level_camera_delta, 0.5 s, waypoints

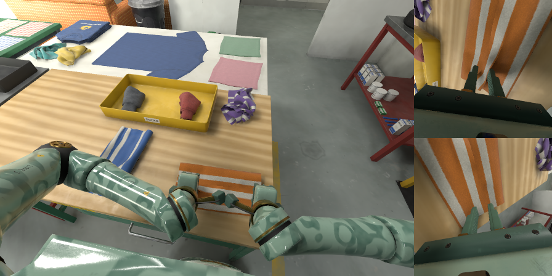R 146 523 188, 11 79 61, 13 -62 78, 22. L -42 522 221, 9 79 61, -11 61 -78, 22. Base. Head 10 52. Camera 1406, 0 79 62, 100 0 0

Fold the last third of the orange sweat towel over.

R499497491490500501500 L499497492490500501500
